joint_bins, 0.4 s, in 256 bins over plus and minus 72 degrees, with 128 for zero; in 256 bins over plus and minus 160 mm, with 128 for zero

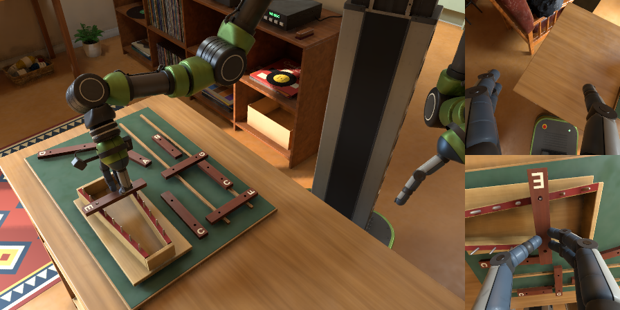R joints 23 33 68 39 -100 94, 641 -392 95, 0 -4 -100, -34 -94 4, 8, tips 0 -10 145, 12 16 147, -12 16 147. L joints 20 -4 137 49 -103 88, 491 260 237, 59 6 -81, 10 -100 0, 126, tips 0 75 145, 12 -74 147, -12 -74 147. Torso joints 643. Base. Camera 1075 168 752, -66 -38 -65, -50 86 0

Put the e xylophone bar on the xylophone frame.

128 128 127 128 129 127 0 128 128 128 128 128 128 128 128 128 128 128 128 128 128 128 255 128 128 128 128 128 128 128 128 128 128 128 128 128
